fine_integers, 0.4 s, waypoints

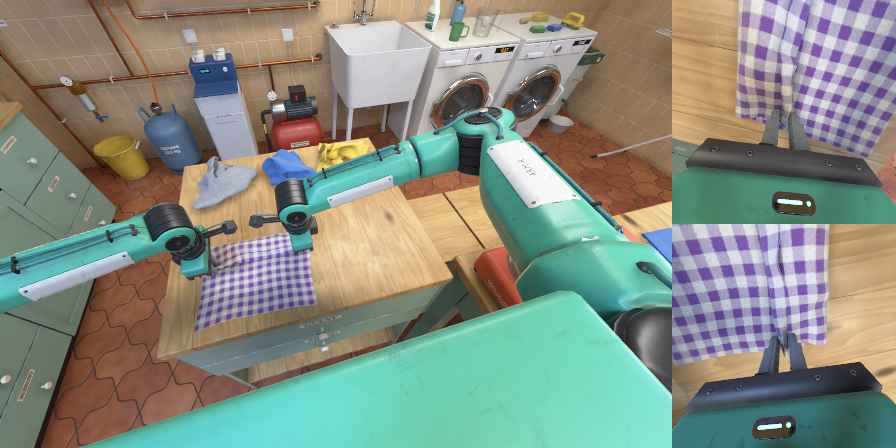R 527 -40 841, 14 0 -99, 99 0 14, 14. L 527 194 840, 14 -1 -99, -99 0 -14, 14. Base. Camera 128 -20 1429, 60 -17 -78, -28 -96 0
52681,-3962,84063,21482,21496,1439,1418,52681,19382,84002,-21480,21532,-1587,1422,0,0,0

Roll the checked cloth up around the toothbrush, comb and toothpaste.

52650,-3900,84955,21628,21616,1534,1418,52686,19389,84889,-21610,21643,-1578,1422,14,-11,1
